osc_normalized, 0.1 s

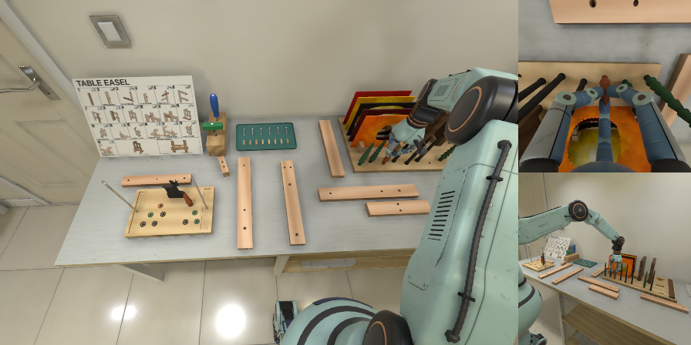R 574 -254 93, 0 0 -100, 42 91 0, 8, tips 0 -10 146, 11 6 146, -12 6 146. Base. Camera 40 213 742, 54 3 -84, 5 -100 0

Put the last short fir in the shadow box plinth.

[-0.001, -0.001, 0.032, 0.000, 0.000, 0.000, 1.00, 0.000, 0.000, 0.000, 0.000, 0.000, 0.000, 0.000, 0.000, 0.000, 0.000, 0.000, 0.000]
